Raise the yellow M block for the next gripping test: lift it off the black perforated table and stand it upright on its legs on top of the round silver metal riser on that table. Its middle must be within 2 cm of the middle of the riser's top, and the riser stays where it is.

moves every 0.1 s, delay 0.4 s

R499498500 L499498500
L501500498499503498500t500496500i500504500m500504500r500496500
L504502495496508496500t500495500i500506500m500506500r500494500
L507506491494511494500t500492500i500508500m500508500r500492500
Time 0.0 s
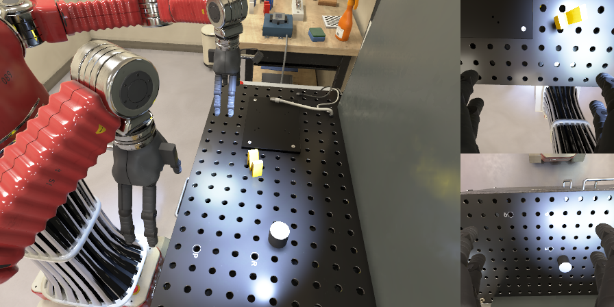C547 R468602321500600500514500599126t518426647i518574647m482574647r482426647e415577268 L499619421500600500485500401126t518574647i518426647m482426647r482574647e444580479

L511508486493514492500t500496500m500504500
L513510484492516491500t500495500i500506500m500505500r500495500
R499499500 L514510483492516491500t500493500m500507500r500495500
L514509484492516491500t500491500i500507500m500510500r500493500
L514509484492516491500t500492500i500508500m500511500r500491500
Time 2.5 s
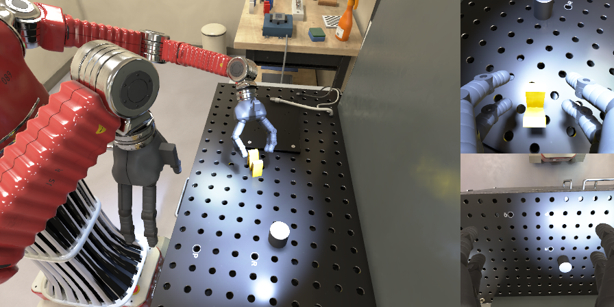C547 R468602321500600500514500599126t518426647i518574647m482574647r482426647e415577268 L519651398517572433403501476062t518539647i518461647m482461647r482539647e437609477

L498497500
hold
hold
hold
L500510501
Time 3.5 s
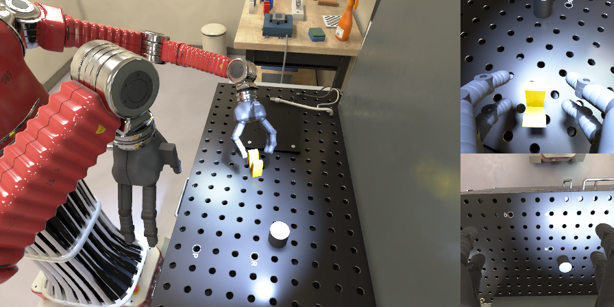C547 R468602322500600500514500599126t518426647i518574647m482574647r482426647e415577268 L519656398516572433403500477062t518539647i518462647m482462647r482539647e437610476

L499508500500500500500t500495500i500503500m500503500r500497500
L499502500t500488497i500518496m500518496r500482496
Lt500499500i500501500m500501500r500499500
Lt500500501i500499501m500499501r500501501
Lt500498502i500499502m500499502r500501502
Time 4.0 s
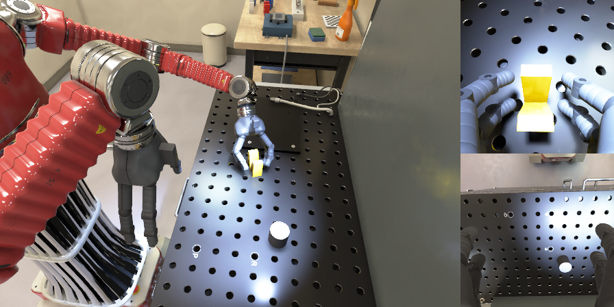C547 R468602321500600500514500599126t518426647i518574647m482574647r482426647e415577268 L519667398516572433403500477049t518532647i518467647m482468647r482533647e436615472

Lt500492500i500506500m500506500r500494500
Li500510500m500510500r500490500
Lt500494500i500505500m500505500r500495500
Lt500498500i500501500r500499500
Lt500487495i500518493m500519493r500482493
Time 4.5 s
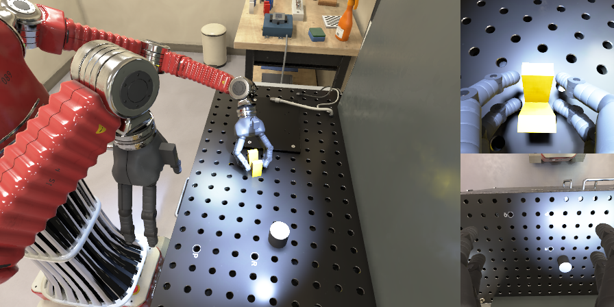C547 R468602321500600500514500599126t518426647i518574647m482574647r482426647e415577268 L520667398516572433403500477034t518525647i518475647m482475647r482525647e436615472

Lt500475488i500535482m500535482r500465482
Lt500471485i500541476m500541476r500459477
Li500540477r500461478
Li500541476r500461477
Lm500541476r500460477
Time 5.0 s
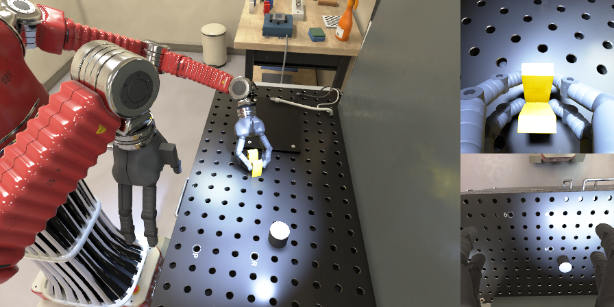C547 R468602321500600500514500599126t518426647i518574647m482574647r482426647e415577268 L520667398516572433403500477025t518520646i518479646m482480647r482520646e436615472

hold
L499497500
L499489500
L499479499
L499468495500496500500
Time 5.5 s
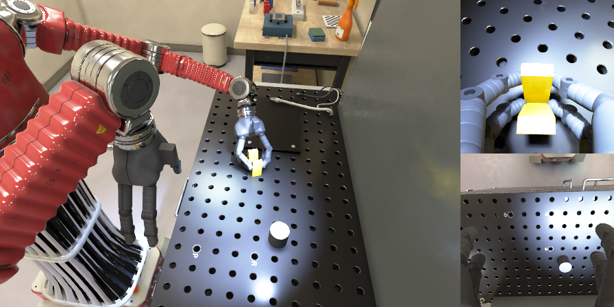C547 R468602321500600500514500599126t518426647i518574647m482574647r482426647e415577268 L520667398516572433403500477023t518519646i518480646m482480646r482519646e436615472

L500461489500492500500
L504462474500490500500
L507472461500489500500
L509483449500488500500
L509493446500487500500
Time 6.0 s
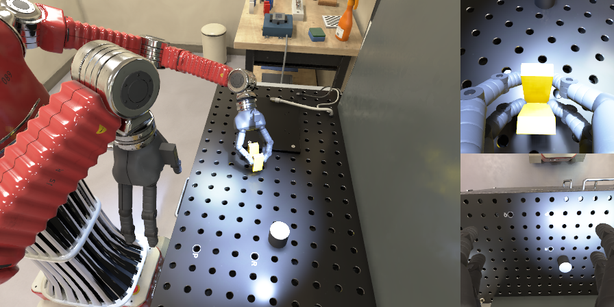C547 R468602322500600500514500599126t518426647i518574647m482574647r482426647e415577268 L520655396520572434404500472023t518519646i518480646m482480646r482519646e437610476

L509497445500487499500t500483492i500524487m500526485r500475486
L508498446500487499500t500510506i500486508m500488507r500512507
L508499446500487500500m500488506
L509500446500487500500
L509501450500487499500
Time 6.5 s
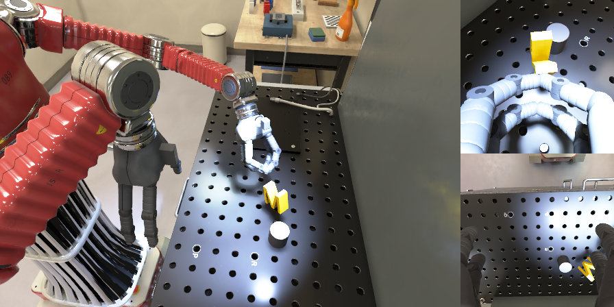C547 R468602321500600500514500599126t518426647i518574647m482574647r482426647e415577268 L525648370534572440413500451000t518507641i518497639m482495640r482505640e444606460

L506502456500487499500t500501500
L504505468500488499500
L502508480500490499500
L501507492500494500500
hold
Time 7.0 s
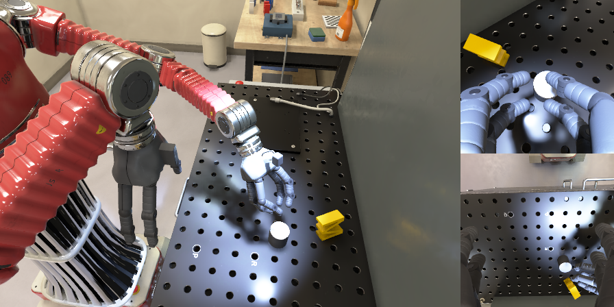C547 R468602321500600500514500599126t518426647i518574647m482574647r482426647e415577268 L530648346545572448425500434017t518517647i518484647m482484646r482516647e446604438

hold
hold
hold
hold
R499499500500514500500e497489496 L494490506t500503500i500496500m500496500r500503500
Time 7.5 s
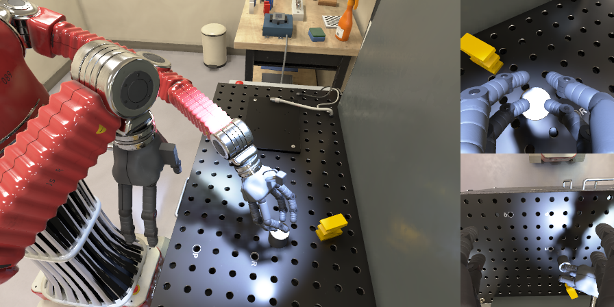C547 R468602321500600500514500599126t518426647i518574647m482574647r482426647e415577268 L531651338551572454433500426017t518517647i518484647m482484646r482517647e445603426

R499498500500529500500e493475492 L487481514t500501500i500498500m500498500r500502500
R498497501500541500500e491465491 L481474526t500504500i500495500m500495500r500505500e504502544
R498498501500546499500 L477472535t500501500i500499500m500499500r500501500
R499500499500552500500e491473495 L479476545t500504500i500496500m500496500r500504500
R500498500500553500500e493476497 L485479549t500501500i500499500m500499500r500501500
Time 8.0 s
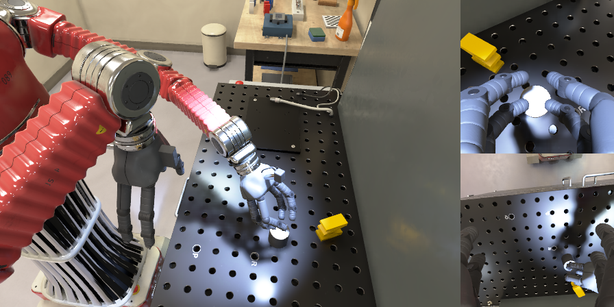C547 R468602321500600500535500594126t518426647i518574647m482574647r482426647e414572267 L529647341552572454433500426021t518519647i518481647m482481646r482518647e446603432

R499497499500555500500e496488498 L486484554t500504500i500496500m500496500r500504500
R498498501500552500500e499497499 L487485554t500501500i500499500m500499500r500501500
R499499500500554500500e499498499 L488488556t500504500i500496500m500496500r500504500
R499499501500553499500e498496499 L488489555t500501500i500499500m500499500r500501500
R499499501500550499500e498496499 L487488554t500504500i500496500m500496500r500504500
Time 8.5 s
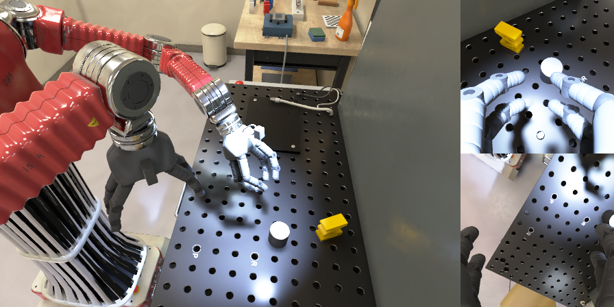C547 R467602322500600500596500527126t518426647i518574647m482574647r482426647e411560265 L519636364552572454433500426029t518522647i518478647m482478646r482522647e445603461

R500498500500545499500t500501500i500499500m500499500r500501500e499497500 L487486555t500501500i500499500m500499500r500501500
R508502501502529497500t500505500i500495500m500495500r500505500e500501500 L488487550t500504500i500496500m500496500r500504500
R518509503505514494500t500506500i500494500m500494500r500506500e501505500 L490491545t500501500i500499500m500499500r500501500
R531515505506507492500t500508500i500493500m500493500r500507500e505511503 L493492534t500504500i500496500m500496500r500504500
R541519507507507490500t500504500e509514507 L495493526t500506500i500493500m500493500r500507500
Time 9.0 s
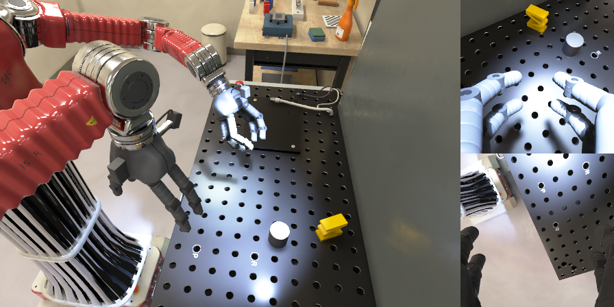C547 R467602322500600500583500444126t518426647i518574647m482574647r482426647e410559265 L514631391552572454433500426036t518526647i518474647m482474646r482526647e438601483

R547522508507507488500t500505500i500494500m500494500r500506500 L497495514t500509500i500490500m500490500r500510500
R547522508507507488500t500507500i500492500m500492500r500508500 Lt500510500i500489500m500489500r500511500
R547522507507507488500t500509500i500490500m500490500r500510500 L499498500t500511500i500489500m500489500r500511500
R549523507507507487500t500508500i500490500m500490500r500510500 Lt500511500i500489500m500489500r500511500
R547522508507507487500t500506500i500489500m500489500r500511500 Lt500510500i500490500m500490500r500510500
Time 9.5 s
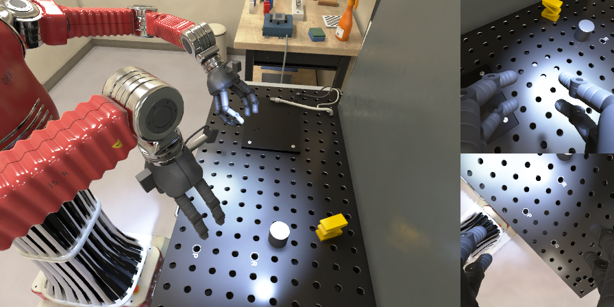C547 R486612325516598509565497424112t518436647i518564647m482564647r482436647e414564268 L509627411552572454433500426052t518534647i518466647m482467647r482533647e427597500

R547522509507507488500t500506500i500489500m500489500r500511500e511518517 Lm500493500
R546522508507507488500t500506500i500489500m500489500r500511500e512517519
R548523508507508487500t500507500i500496500m500496500r500504500e512520522
R545525509507508488500t500508500i500496500m500496500r500504500e511524525
R543526511507507488500t500508500i500497500m500497500r500503500e511524528
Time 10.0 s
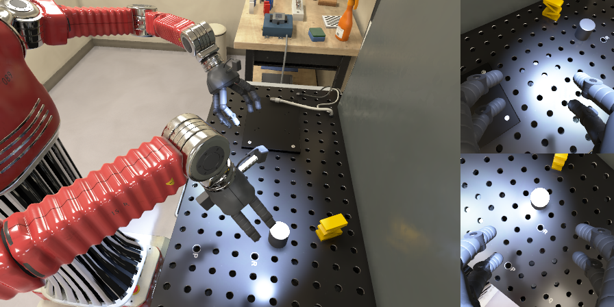C547 R512625329537591518553495415083t518448647i518547647m482547647r482453647e420575276 L509627411551572454433500426083t518550647i518451647m482451647r482549647e427596500

R537528510507507487500t500503500i500488499m500488499r500512499e508525526
R534529509507507487500i500499500m500499500r500501500e506526526
R526522508507507488500t500502500i500501500m500501500r500499500
R517518506505506491500
R509508503503503494500
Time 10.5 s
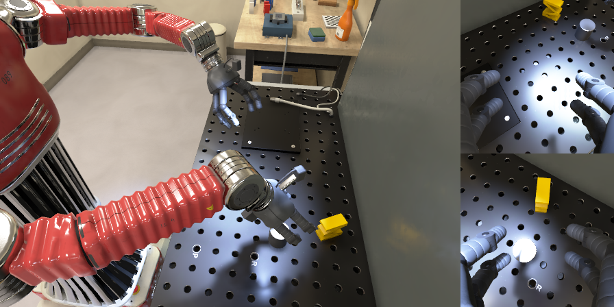C547 R537639334557579523540497408063t518459647i518538647m482538647r482462647e427587290 L509627411551572454433500426085t518551647i518450647m482450647r482550647e427596500

R502501502501501497500
hold
R499498500
hold
L499498500
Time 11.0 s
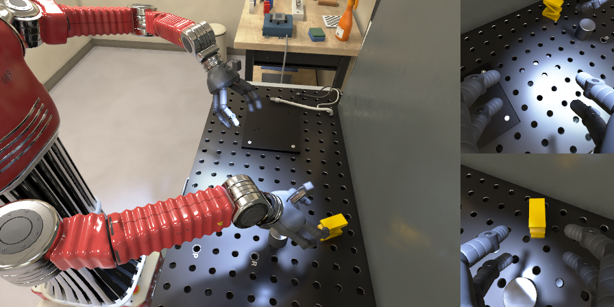C547 R546647337569568523532500405062t518461647i518539647m482539647r482461647e428594297 L509627411551572454433500426085t518551647i518450647m482450647r482550647e427596500

R499498500e500501499 Le500502500
Re501502497 Le501504500
R499498500 L499498500
Re501504496 Le501505501
Re501506495 L499497501e502507501
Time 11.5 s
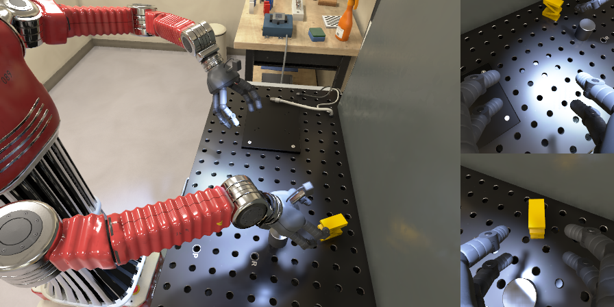C547 R546647337569568523532500405062t518461647i518539647m482539647r482461647e428594297 L509627411551572454433500426085t518551647i518450647m482450647r482550647e427596500

R499498500e501507495 Le502509500
Re501506495 Le502508500
R499497500e501507494 Le503510500
Re501509494 Le504511500
Re502509494 Le504511500
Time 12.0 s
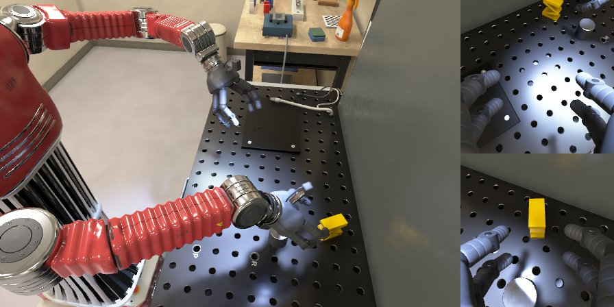C547 R546647337569568523532500405062t518461647i518539647m482539647r482461647e428596295 L509627411551572454433500426085t518551647i518450647m482450647r482550647e427599500

Re502510494 Le504512500
R499497500e502510493 L499497500e505513499
Re502511493 Le505514499
Re502511494 Le506513499
Re502511494 Le506514499
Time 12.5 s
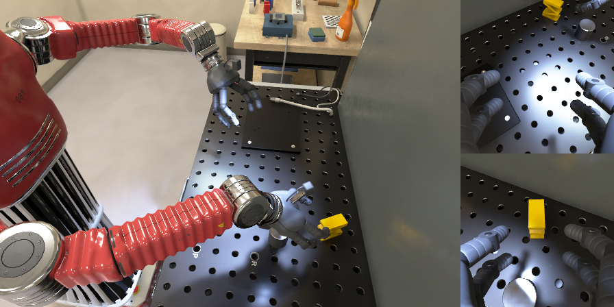C547 R546647337569568523532500405062t518461647i518539647m482539647r482461647e429601292 L510627411551572454433500426085t518551647i518450647m482450647r482550647e430605500

Re503512494 Le506515498
Re503512495 Le506514498
Re503512495 Le506513498
Re503512495 Le507514498
Re503512495 Le507515497
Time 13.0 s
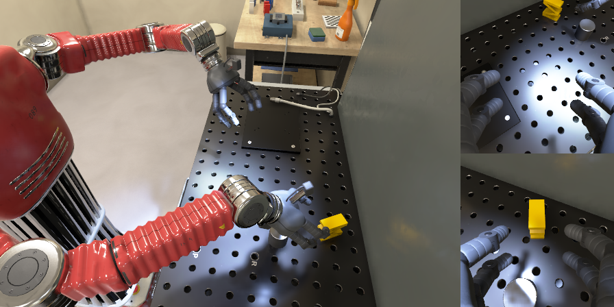C547 R546647336569568523532500405062t518461647i518539647m482539647r482461647e431607288 L510627411551572454433500426085t518551647i518450647m482450647r482550647e433613500

Re503512496 Le507514497
Re503511496 Le507513498
Re503512496 Le507513497
R499499500e503512496 L499499500e507513497
Re504512497 Le507513497
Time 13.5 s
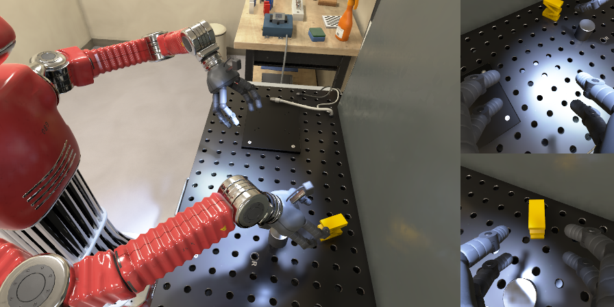C547 R546647336569568523532500405062t518461647i518539647m482539647r482461647e432612286 L510627411551572454433500426085t518551647i518450647m482450647r482550647e436619499

Re504512497 Le508513497
Re504512497 Le508513496
Re504510498 Le507512496
R499498500e503508498 L499499500e506509497
Re503508498 Le505508498
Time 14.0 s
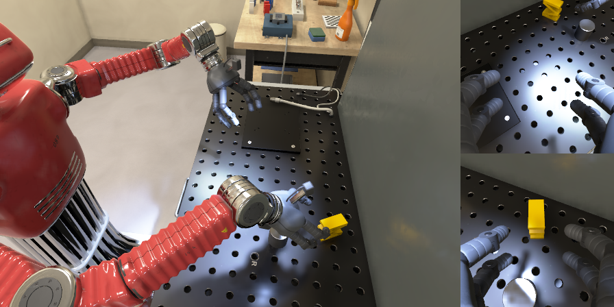C547 R546647336569568523532500405062t518461647i518539647m482539647r482461647e434618284 L509627411551572453433500426085t518551647i518450647m482450647r482550647e440626497

R499500500
Re502506500 Le504506498
R499498500e502506500 Le504506498
Re502506500
L500500500
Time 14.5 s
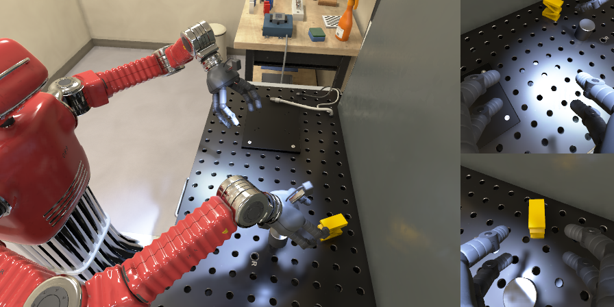C547 R546647336569568523532500405062t518461647i518539647m482539647r482461647e435624283 L509627411551572454433500426085t518551647i518450647m482450647r482550647e444631495

Re501501500 Le501503500
L499499500
hold
L499498500
hold
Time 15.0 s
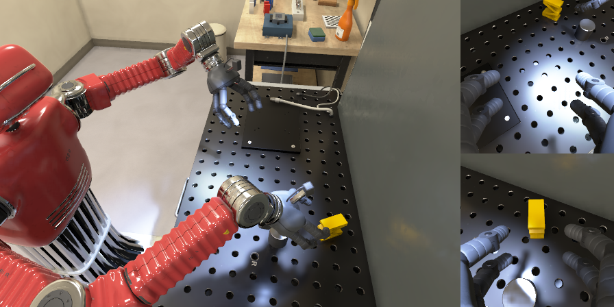C547 R546646336569568523532500405062t518461647i518539647m482539647r482461647e436626283 L509627411551572454433500426085t518551647i518450647m482450647r482550647e445633494

hold
R506506502
R515515507
R523522511
R528525512
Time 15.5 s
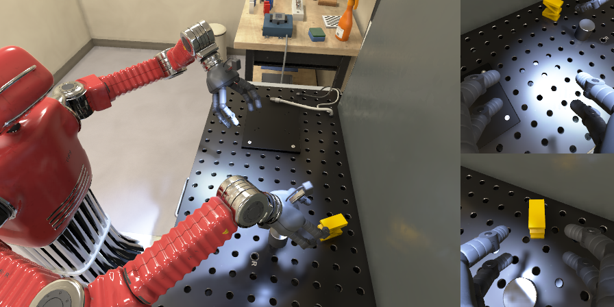C547 R546647336569568523532500405062t518461647i518539647m482539647r482461647e436626282 L509627411551572454433500426085t518551647i518450647m482450647r482550647e445634494

R526523510t500504500i500496500m500496500r500504500
R522521509t500505499i500493499m500493499r500507499
R516516506t500515497i500479496m500479496r500521496
R509511504t500502500i500499500m500499500r500501500
R504505502t500501501i500501501m500501501r500499501
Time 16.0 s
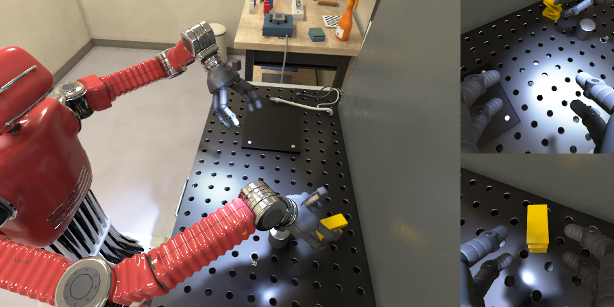C547 R558658341569569524532500405060t518462647i518538647m482538647r482462647e442631297 L509627411551572454433500426085t518551647i518450647m482450647r482550647e445634494

Ri500504502m500504502r500496502
Rt500501500
hold
Rt500504500i500497500m500497500r500503500
Rt500507500i500493500m500493500r500507500
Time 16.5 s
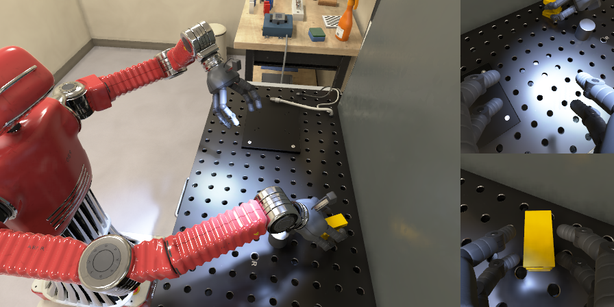C547 R563664343569568523532500405046t518469647i518531647m482531647r482469647e444634306 L509627411551572454433500426085t518551647i518450647m482450647r482550647e445634494

Rt500509500i500490500m500490500r500510500
Rt500505500i500494500m500494500r500506500
Rt500505500i500494500m500494500r500506500
Rt500506498i500491497m500491497r500509497
Rt500515494i500477490m500477490r500523490
Rt500522490i500467484m500467484r500532484
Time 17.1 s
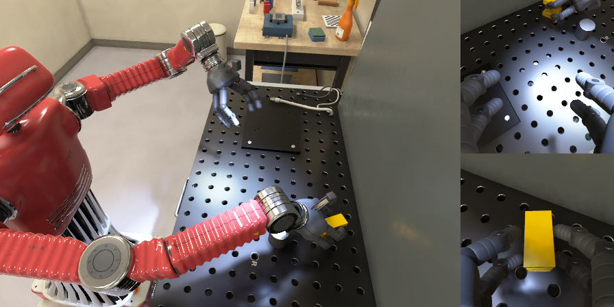C547 R563664343569568523532500405029t518478647i518523647m482523647r482477647e444634306 L509627411551572454433500426085t518551647i518450647m482450647r482550647e445634494

Rt500520491i500471486m500471486r500529486
Rt500519492i500472487m500472487r500528487
hold
Ri500471487m500471487r500529487
hold
hold
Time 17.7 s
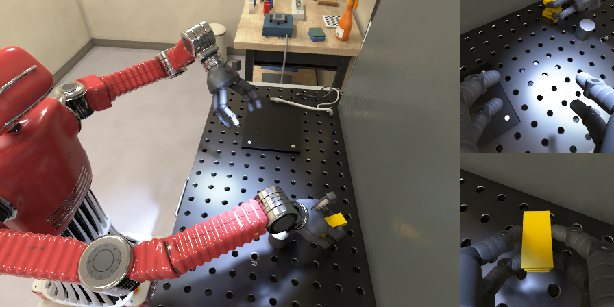C547 R563664343569568523532500405024t518480646i518520646m482520646r482480646e444634306 L509627411551572454433500426085t518551647i518450647m482450647r482550647e445634494

hold
R499496500
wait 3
R495489495
R489478489
R481468481500496500500e491487466
R473464476500491500500e486487457
R466468472500487500500e482494451
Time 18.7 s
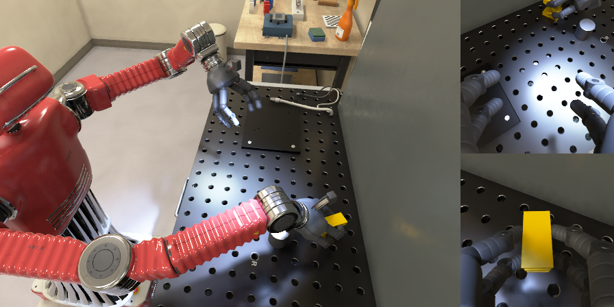C547 R563664343569568523532500405024t518480646i518520646m482520646r482480646e444633306 L509627411551572454433500426085t518551647i518450647m482450647r482550647e445634494

R460476470500485500500e478501449
R457488468500484501500e474507449
R455494469501483500500e472510453
R453500471501483501500e471514457
R451500470500483501500e469512461
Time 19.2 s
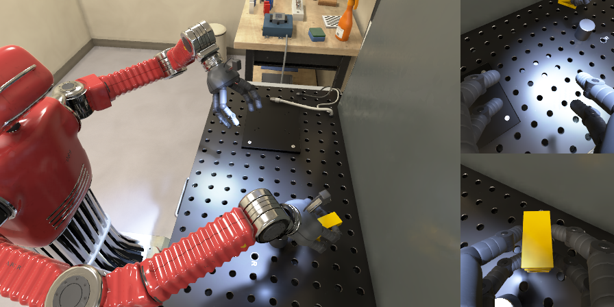C547 R552649333567568530542499409024t518480646i518520646m482520646r482480646e438628286 L509627411551572453433500426085t518551647i518450647m482450647r482550647e445634494

R453504471500483501500e469513466
R454501471501483500500
R452506470500483501500
R456510472500484501500
R464519479500486500500
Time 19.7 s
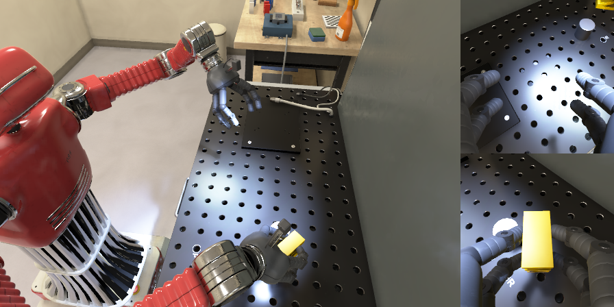C547 R527647317555568548566499425024t518480646i518520646m482520646r482480646e423634261 L509627411551572454433500426085t518551647i518450647m482450647r482550647e445634494

R474527485500488500500
R485528491501492501500
R494522496
R498511500
hold
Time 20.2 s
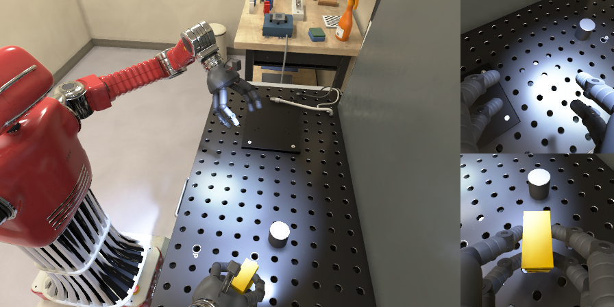C547 R504652303540568561585499447024t518480646i518520646m482520646r482480646e407640247 L509627411551572454433500426085t518551647i518450647m482450647r482550647e445634494

R499499500
hold
hold
hold
R499502500
